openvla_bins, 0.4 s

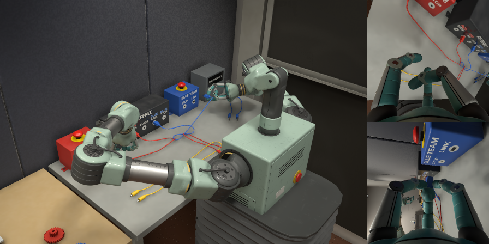R 124 -128 1947, -98 18 0, 18 97 17, 15, tips 0 -10 138, 10 13 145, 18 -10 95. L -228 91 1486, -16 49 86, -25 -86 44, 33, tips 0 -29 102, 20 -11 147, -19 -11 147. Base. Camera 1027, 1 -85 -53

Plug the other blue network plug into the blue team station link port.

115 140 150 142 129 130 1 128 128 128 128 128 128 128 128 128 128 128 128 128 128 128 59 128 128 128 128 128 128 128 128 128 128 128 128
